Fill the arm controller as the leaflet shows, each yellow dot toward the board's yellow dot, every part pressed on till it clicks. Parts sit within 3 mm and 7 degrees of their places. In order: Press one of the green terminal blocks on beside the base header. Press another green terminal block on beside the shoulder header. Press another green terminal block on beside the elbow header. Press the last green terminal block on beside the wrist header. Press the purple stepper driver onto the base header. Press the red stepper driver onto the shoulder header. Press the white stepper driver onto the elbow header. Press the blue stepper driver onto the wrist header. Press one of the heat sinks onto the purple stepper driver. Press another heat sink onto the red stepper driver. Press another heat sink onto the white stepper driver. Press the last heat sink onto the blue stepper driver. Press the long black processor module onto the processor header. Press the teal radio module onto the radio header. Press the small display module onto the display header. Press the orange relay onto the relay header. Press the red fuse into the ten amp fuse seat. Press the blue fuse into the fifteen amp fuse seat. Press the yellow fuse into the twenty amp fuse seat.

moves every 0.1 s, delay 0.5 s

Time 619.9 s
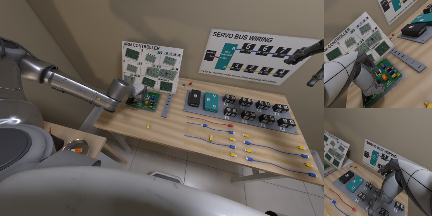C555 R622567334470595502508500600103t509490633i525612635m506613635r489613631e653533224 L470639361503600506457507410028t514479634i516419635m507452577r489457571e382548326 E514554

L468491500499519501500
L468491499499519501500
L467491499499519501500
L464490500499519500500e505472496
L462490501499519500500e503479495
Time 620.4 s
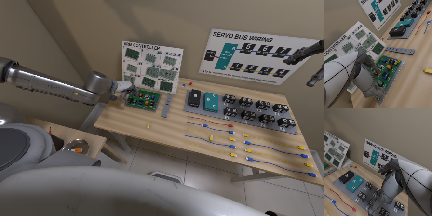C555 R622567334470595502508500600103t509490633i525612635m506613635r489613631e653533224 L454634361504600505429506430039t512487634i516412635m507453580r489457571e368537311 E514554

L461492499499516501500e499490493
L464493498499513501500e496498492
L471494498498509501500e495502493
L478495498499505501500e495503493
L488497498499502501500e499502499
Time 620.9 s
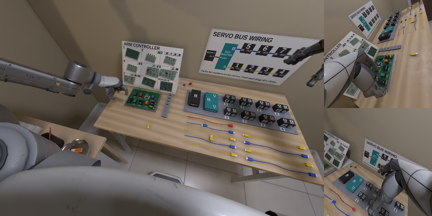C555 R622567334470595502508500600103t509490633i525612635m506613635r489613631e653533224 L437629361504600503410505457039t512487634i516412635m507453580r489457571e366524305 E514554

Le500501501
hold
hold
hold
hold
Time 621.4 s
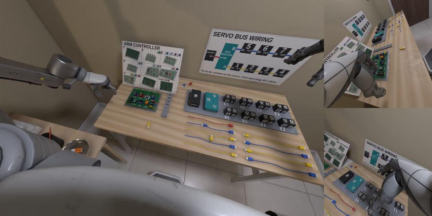C555 R622567334470595502508500600103t509490633i525612635m506613635r489613631e653533224 L423626361504600502404504473039t512487634i516412635m507453580r489457571e364522299 E514554

hold
hold
hold
hold
hold
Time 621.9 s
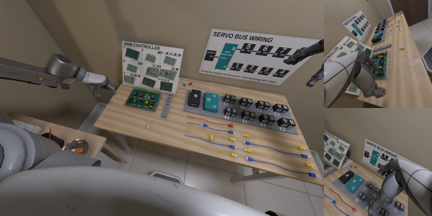C555 R622567334470595502508500600103t509490633i525612635m506613635r489613631e653533224 L422626361503600501404504474039t512487634i516412635m507453580r489457571e363523298 E514554

hold
hold
hold
hold
hold
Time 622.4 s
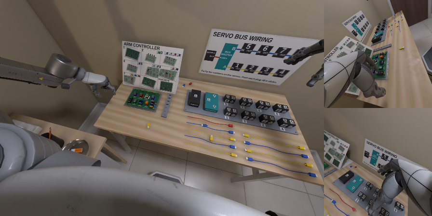C555 R622567334470595502508500600103t509490633i525612635m506613635r489613631e653533224 L422626361503600501404504474039t512487634i516412635m507453580r489457571e363523298 E514554

done
